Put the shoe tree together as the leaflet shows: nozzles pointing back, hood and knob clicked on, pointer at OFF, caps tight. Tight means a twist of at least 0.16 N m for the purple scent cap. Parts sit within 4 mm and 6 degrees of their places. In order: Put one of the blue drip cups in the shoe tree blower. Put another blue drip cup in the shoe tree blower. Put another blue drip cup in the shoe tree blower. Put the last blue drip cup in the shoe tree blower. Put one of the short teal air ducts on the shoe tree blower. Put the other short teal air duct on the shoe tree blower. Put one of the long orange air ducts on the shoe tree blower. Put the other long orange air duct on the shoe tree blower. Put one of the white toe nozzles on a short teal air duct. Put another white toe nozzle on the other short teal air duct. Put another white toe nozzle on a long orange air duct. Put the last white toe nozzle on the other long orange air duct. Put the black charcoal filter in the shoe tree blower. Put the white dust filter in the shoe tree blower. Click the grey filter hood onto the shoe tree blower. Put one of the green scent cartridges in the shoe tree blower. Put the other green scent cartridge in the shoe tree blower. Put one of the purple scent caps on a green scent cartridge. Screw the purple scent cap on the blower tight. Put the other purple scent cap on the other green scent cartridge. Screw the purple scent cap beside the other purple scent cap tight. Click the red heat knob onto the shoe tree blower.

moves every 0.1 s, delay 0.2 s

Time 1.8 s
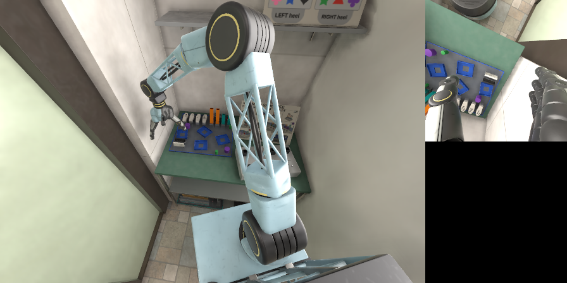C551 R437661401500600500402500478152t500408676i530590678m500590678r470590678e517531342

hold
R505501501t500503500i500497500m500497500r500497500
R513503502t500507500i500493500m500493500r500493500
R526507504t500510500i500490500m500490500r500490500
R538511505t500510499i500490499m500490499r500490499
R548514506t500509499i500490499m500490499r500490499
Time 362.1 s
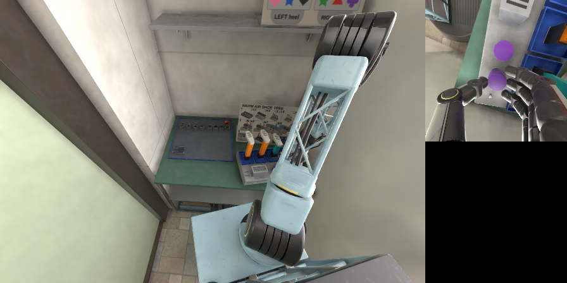C551 R619707370495600501470498595037t500471676i530525677m500531678r470524677e579534343

hold
hold
R500500499500522500500t500505499
R500501499500544500500
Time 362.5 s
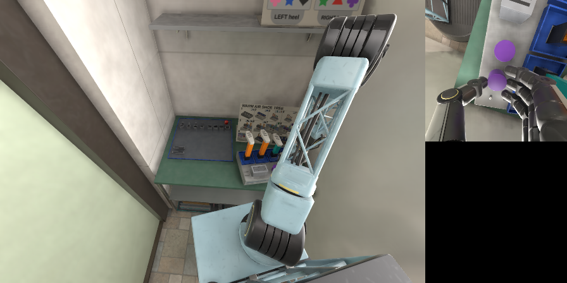C551 R619709370495600501470498595037t500471676i530525677m500531678r470524677e579535344

R499501499500556500500e481504512
R499501500500556500500
R499501500500556500500
R499500501500556500500
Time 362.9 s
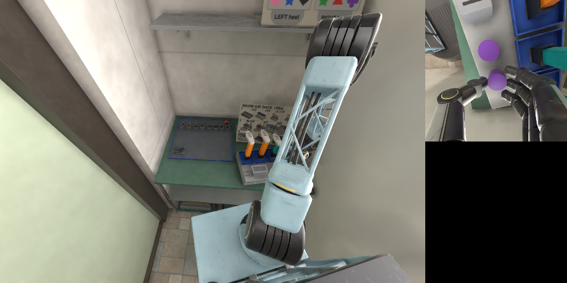C551 R618709369496600504537498593037t500471676i530525677m500531678r470524677e573536348

R499500501500555500500e473507516
R500500501500553499500
R500501502500550499500
R500501502500548499500
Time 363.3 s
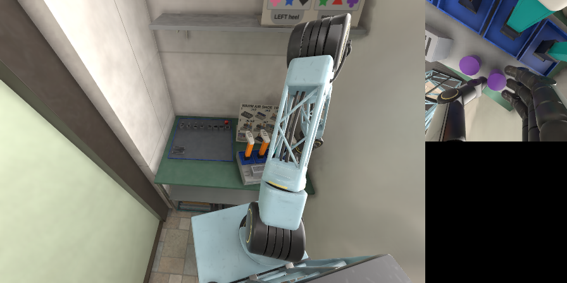C551 R618709369500600505591498541037t500470676i530525677m500530678r470524677e563538354

R500501502500546499500m500494499e471513516
R500501502500545499500
R500501502500543499500t500507498
R501501502500543500500
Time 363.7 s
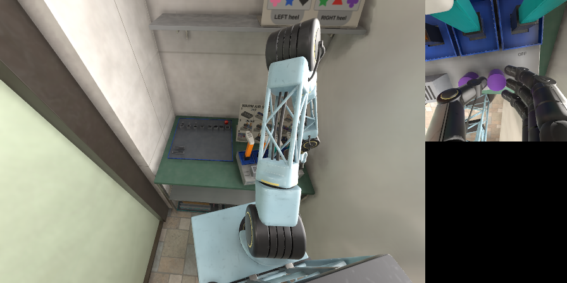C551 R617709370503600504597498477037t500470676i530525677m500530678r470524677e552543360

R501501502500543500500e474518516
R501500502500543499500
R501500501500543499500
R502500501500543500500
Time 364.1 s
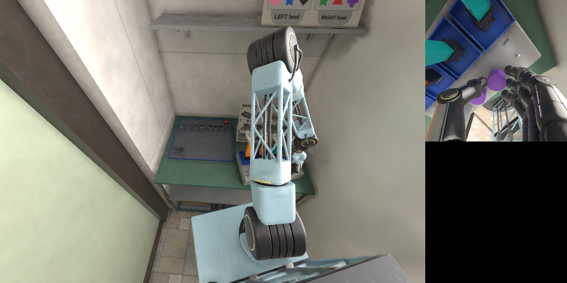C551 R617709370505600501567498426037t500470676i530525677m500530678r470524677e542549365

R502501501500543500500e480521514
R503501501499543500500
R503501500499541500500
R503501500500526500500
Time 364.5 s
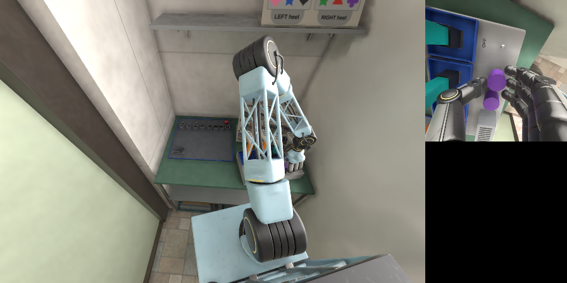C551 R617709370505600498513498401037t500470676i530525677m500530678r470524677e534556370

R502500499500511499500
R502500499
hold
hold
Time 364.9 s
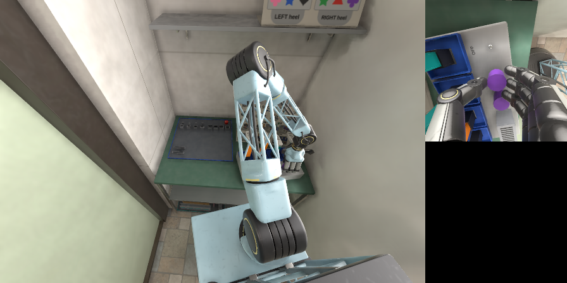C551 R617709371504600497488498401037t500470676i530525677m500530678r470524677e531559372

R503500498501499500500t500503499m500497499
R503499497502499500500t500501500m500499500
R503498497502499500500t500499500i500501500m500501500r500501500
R502497498501496500500
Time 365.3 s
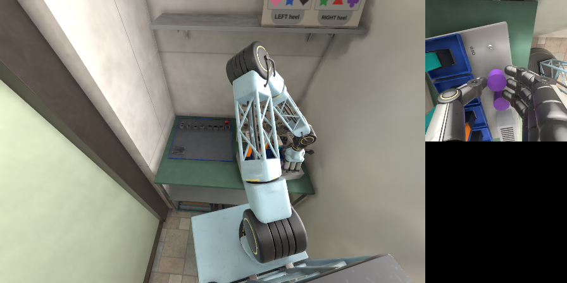C551 R618709370504600499488499401038t500469676i530525677m500531678r470524677e532558371

R501496498500482500500t500500499i500502500m500501500r500502500e505491494
R500495498500467500500t500500499i500502500m500502500r500502500e510485490
R499494499500458500500t500496499i500506500m500505500r500506500e515480487
R499494500500456500500t500494500i500508501m500505500r500509501e518479486
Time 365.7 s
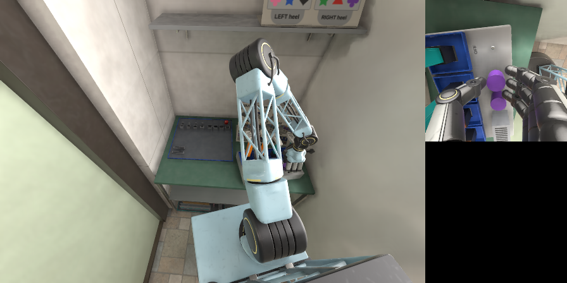C551 R618707370505600500511500401042t500467676i530527677m500532678r470525677e535554369

R500495500501455500500m500503500e519480486
R501497500500455500500t500497500m500500499r500505500e521483486
R501499499500456500500t500499500i500502500m500499500r500503500
R501499500500456500500e523486487
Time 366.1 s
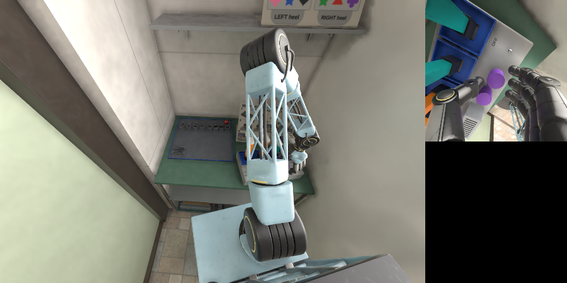C551 R618706370504600503567500426051t500462676i530534678m500536678r470534678e542547364

R500500500500455500500t500501500
R500500501500455500500
R501500500500454501500
R502500499500452501500e524491488
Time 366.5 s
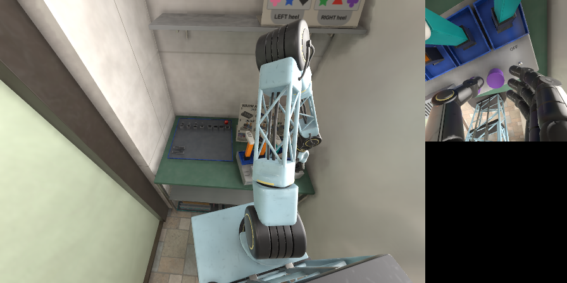C551 R618706370501600505598500480050t500462676i530535678m500535678r470535678e552541358

R501500500500450500500
R500500500500449500500
R500500500500448500500
R501500499500446501500e521494489
